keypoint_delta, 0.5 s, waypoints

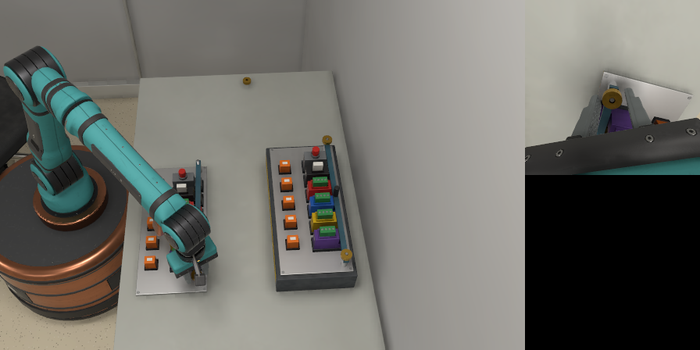R -164 1271 627, 0 100 0, -85 0 -53, 37. Camera 1338, 0 81 59, 100 0 0

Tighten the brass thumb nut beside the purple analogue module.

R501501500469500477528499522
